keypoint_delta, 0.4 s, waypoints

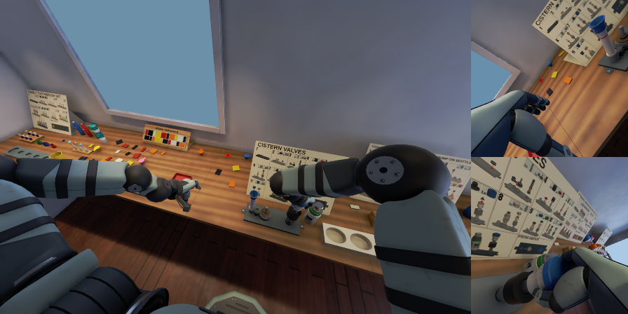R 252 573 319, 0 100 0, 93 0 37, 28, tips 13 21 103, 17 62 105, 3 60 104, -10 59 102. L -174 559 344, 1 100 0, -36 0 -93, 81, tips 13 10 103, 18 -89 104, 3 -89 105, -11 -90 102. Base. Head 16 44. Camera 751, 0 70 72, 100 0 0

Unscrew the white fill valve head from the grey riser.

R503500500524500491473501510t502521494i500485497m501494499r500497500 L500500500 B500500500
